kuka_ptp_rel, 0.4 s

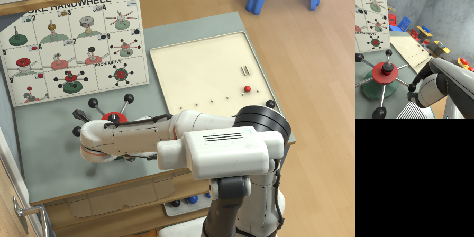R joints -49 0 131 -61 81 116, 397 176 985, 8 3 -100, 37 -93 0, 11, tips 23 44 177, 22 88 179, 10 63 92, -14 60 82, -31 58 74. Torso joints 540. Base. Camera -352 344 2333, 51 -19 -84, -30 -95 3

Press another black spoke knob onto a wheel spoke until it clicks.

PTP_REL {A1 -0.05, A2 0.02, A3 -0.07, A4 0.01, A5 0.08, A6 -0.03}
GRIP(12.2)
SET_thumb({thumb_x 0.2, thumb_y -5.5, thumb_z 0.9})
SET_index({index_x 0.4, index_y 5.1, index_z 1.1})
SET_middle({middle_x -0.2, middle_y 0.9, middle_z -1.5})
SET_ring({ring_x 0.2, ring_y 0.2, ring_z -1.0})
SET_little({little_x -0.5, little_y -0.2, little_z -1.2})
